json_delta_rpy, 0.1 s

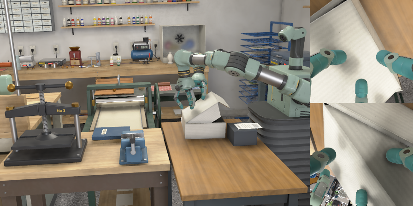R 489 -128 144, 13 57 -81, -98 18 -4, 74, tips 0 -45 147, 39 22 147, -39 23 146. L 564 -16 147, -10 1 -99, 99 -8 -10, 45, tips 0 31 147, 27 -15 146, -26 -15 146. Base. Camera 834 1603 622, -6 -96 -27, -100 7 -3

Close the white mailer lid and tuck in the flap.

{"right": {"grip": 0.51}, "left": {"position": {"x": -1.3, "y": -3.4, "z": -2.0}, "rotation": {"roll": 0.0, "pitch": 0.4, "yaw": 0.0}, "grip": 0.32}}
